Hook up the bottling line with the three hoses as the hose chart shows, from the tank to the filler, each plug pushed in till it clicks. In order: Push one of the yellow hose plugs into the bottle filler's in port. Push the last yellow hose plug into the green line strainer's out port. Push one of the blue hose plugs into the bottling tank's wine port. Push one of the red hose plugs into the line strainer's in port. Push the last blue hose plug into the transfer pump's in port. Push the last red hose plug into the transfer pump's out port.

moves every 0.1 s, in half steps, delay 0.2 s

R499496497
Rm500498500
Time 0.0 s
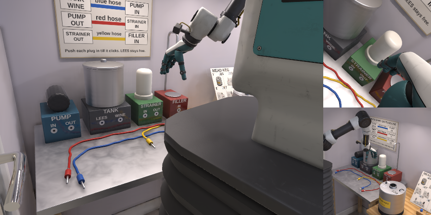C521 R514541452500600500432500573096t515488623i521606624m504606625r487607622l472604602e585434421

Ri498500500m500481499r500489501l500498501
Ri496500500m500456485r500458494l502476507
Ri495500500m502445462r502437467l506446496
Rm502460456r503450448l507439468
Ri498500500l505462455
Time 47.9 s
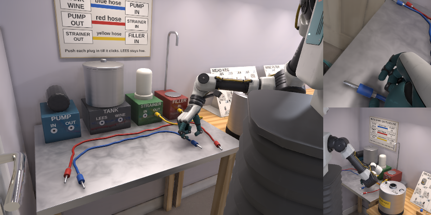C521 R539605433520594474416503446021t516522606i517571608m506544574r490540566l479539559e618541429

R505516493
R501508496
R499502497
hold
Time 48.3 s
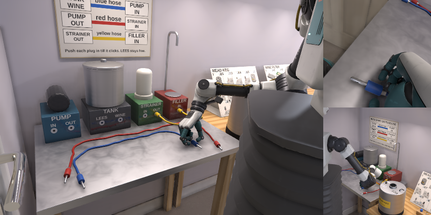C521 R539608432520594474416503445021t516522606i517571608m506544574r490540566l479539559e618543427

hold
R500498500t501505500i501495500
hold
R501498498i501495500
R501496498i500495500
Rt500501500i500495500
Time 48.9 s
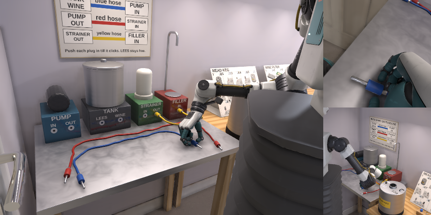C521 R540609432520594474416503445014t517527606i518567608m506544574r490540566l479539559e618543427

R498496499t500502500i500495500
Rt500503500i500495500
R497498498t500504500i500495500
Rt501504500i501495500
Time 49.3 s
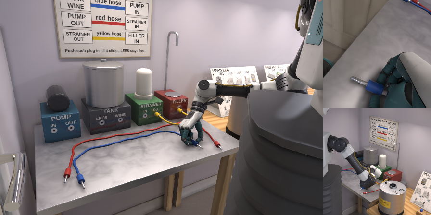C521 R540608432520594474416503445008t517529606i518561608m506544574r490540566l479539559e618543427

Rt501503499i501496498
Rt501511495i502489493m500500497r500501498l500500498
Rt502518490i504483488r500500497
Rt502519489i504482487m500500497r500500497l501500497
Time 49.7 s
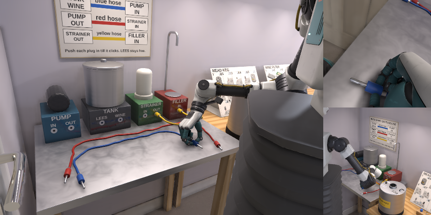C521 R540608432520594474416503445005t518531606i518559608m506544573r490540565l479539559e618543427

Rt502520489i505480487m500500497r500500497
R498488499m500500497r500500497l501501498
R498474499500502500500m500500497r500500497l501501498
R492460502501508498500m500500497r500500497l500500498
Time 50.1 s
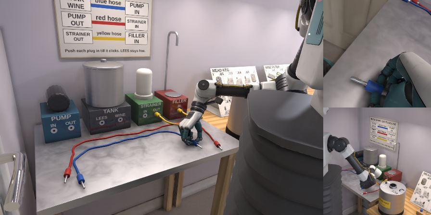C521 R539608432520594474416503445004t518533606i518559608m507544569r490540561l479540556e618543427

R482452505502518497500m500500497l500500498
R468452507505532493500m500500497r500501497l500500498
R460458512507546490500
R456466511507560486500m500501498l500501498
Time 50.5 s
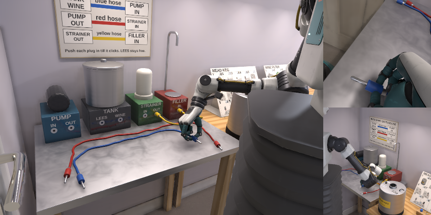C521 R536600434519594473411506456003t518533606i518559608m507544565r490540558l479540553e620539431

R456472511507568483500
R454476507505574482500m500501498r499501499
R453480509504574481500
R452484506499574480500
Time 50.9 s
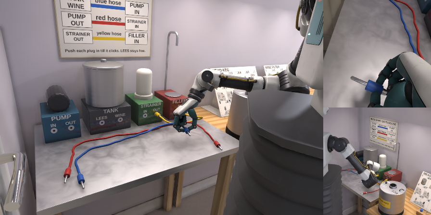C521 R529595436518594470402516492004t518533606i518559608m507545564r490541557l478541551e619543427

R451484505497574479500r500502499l500501500
R446486504496574481500
R440488503494572481500
R440492503492572483500
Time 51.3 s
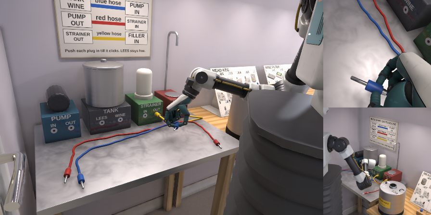C521 R519592437513591461413529539004t518533606i518559608m507545562r490543556l478542551e607552416

R441494501490572483500
R443496498489572485500
R443494498485572487500
R445496496483574489500
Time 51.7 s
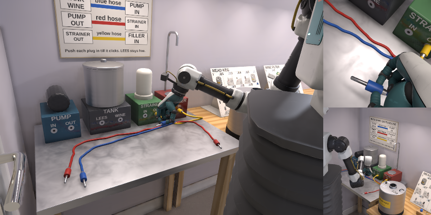C521 R507591438501587451445542573004t518533606i518559608m507545562r490543556l478542551e589556406

R446498497484572492500
R448498494483572493500
R448498491481574496500
R451502491481574499500
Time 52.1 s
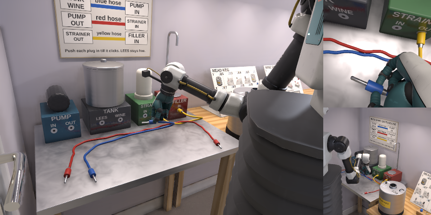C521 R496590437480581445489553584004t518533606i518559608m507545562r490543556l478542551e575555401

R455504491482572502500
R456506490482572505500
R457506488483574508500
R459508489483574510500
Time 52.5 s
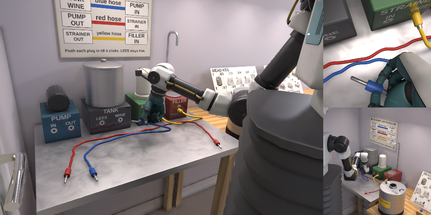C521 R484591436451573453532565568004t518533606i518559608m507545562r490543556l478542551e567553398

R459510489485572511500
R458514493488560511500
R459514496490546510500
R469514503495526507500
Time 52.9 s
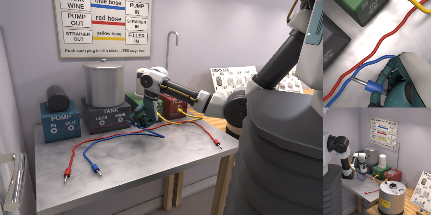C521 R474594435428565475554574540004t518533606i518559608m507545562r490543556l478542551e563552393

R478514507
R490510508
hold
hold
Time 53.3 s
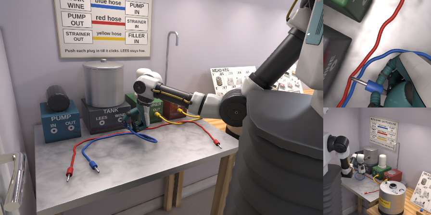C521 R469597437424563482556577532004t518533606i518559608m507545562r490543556l478542551e559550393

hold
hold
hold
R498498503503506502500
R495500511505510503500
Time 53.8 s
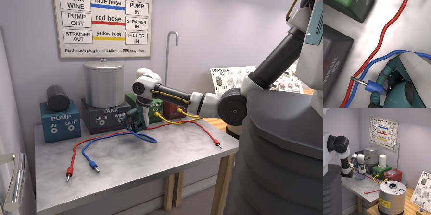C521 R469597437424563482555577532004t518533606i518559608m507545562r490543556l478542551e559550393

R491500520507510505500
R488496525508510503500
R488496521
R492496512
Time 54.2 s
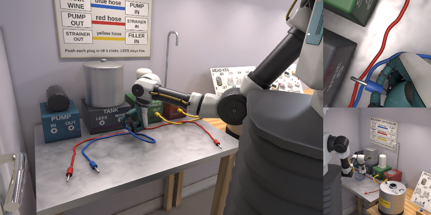C521 R467598441422561489556577532004t518533606i518559608m507545562r490543556l478542551e558550394

hold
hold
R501496498
hold
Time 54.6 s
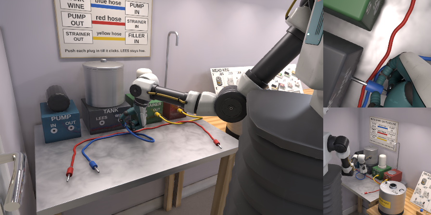C521 R466597443422562491556576532004t518533606i518559608m507545562r490543556l478542551e557549395

hold
R500496500
R499496502
R497496505
R495498507
R494498508
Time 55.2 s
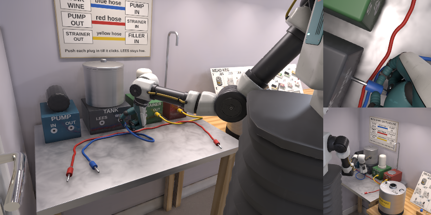C521 R466598444422562491556576532004t518533606i518559608m507545562r490543556l478542551e557548395

R494496508
R494496508
R494498508
R494498508
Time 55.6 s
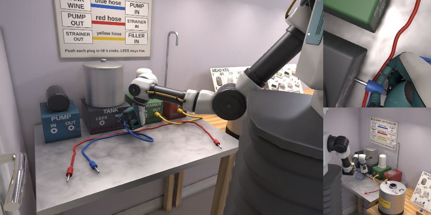C521 R465598446422561491556576532004t518533606i518559608m507545562r490543556l478542551e555547397

R495496511
R494496513
R492496516502500501500
R490496515
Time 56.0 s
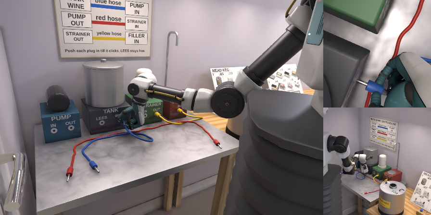C521 R464598447422562491556576532004t517533606i518559608m507545562r490543556l478542551e554546398

R491498513
R490496515
R488496518
R485494521
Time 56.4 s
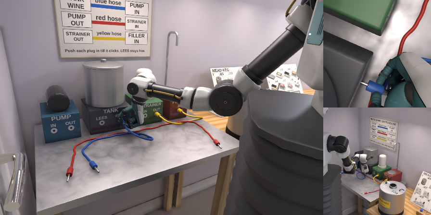C521 R463598448422561491556576532004t516533606i518559608m507545562r490543556l478542551e553545399

R487494523
R486494524
R487494523502500501500
hold
